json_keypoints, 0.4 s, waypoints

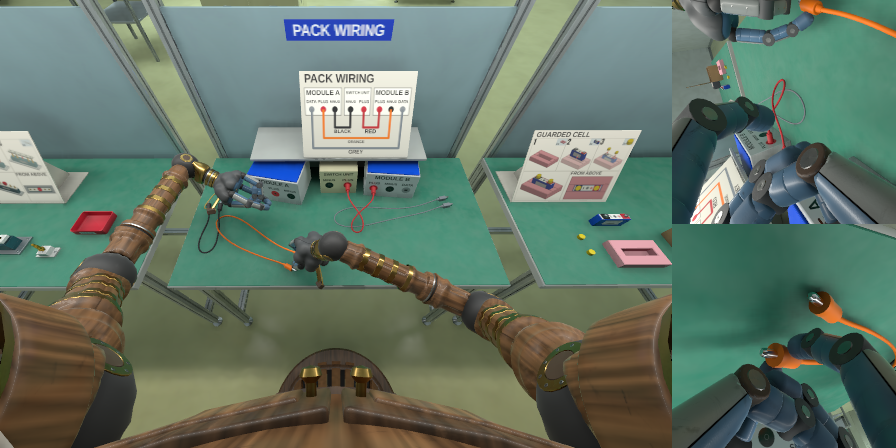R 530 133 43, 33 44 -84, 38 75 54, 0, tips 0 35 114, 18 0 181, 0 -8 139, -16 0 180. L 669 255 165, -21 -86 -46, -53 50 -68, 0, tips 0 -35 115, 25 0 179, 0 7 140, -25 0 179. Base. Head 0 56. Camera 108 3 879, 55 0 -83, 0 -100 0
{"right": {"points": [490.7, 80.9, 143.0, 526.7, 126.0, 37.3, 534.3, 140.9, 48.1], "thumb": [0.0, 34.6, 114.3], "index": [18.0, 0.2, 180.5], "middle": [0.0, -8.2, 139.1], "ring": [-16.1, 0.0, 180.2]}, "left": {"points": [694.8, 358.6, 219.8, 664.0, 260.0, 157.8, 674.7, 250.1, 171.5], "thumb": [0.0, -35.0, 114.8], "index": [24.9, 0.1, 178.7], "middle": [0.0, 7.5, 139.9], "ring": [-24.7, 0.4, 178.5]}, "base": [0.0, 0.0, 0.000], "head": [0.001, 0.978]}

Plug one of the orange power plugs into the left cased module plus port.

{"right": {"points": [475.1, 88.1, 165.3, 532.3, 125.8, 66.3, 535.4, 142.7, 76.5], "thumb": [0.0, 34.7, 121.6], "index": [6.0, -0.3, 174.3], "middle": [0.0, -15.6, 127.2], "ring": [-4.9, 0.2, 174.1]}, "left": {"points": [694.5, 358.7, 219.9, 663.8, 260.1, 157.9, 674.5, 250.2, 171.6], "thumb": [0.0, -34.7, 121.6], "index": [25.5, 0.7, 177.9], "middle": [0.0, 15.4, 127.3], "ring": [-24.7, 0.9, 178.2]}}
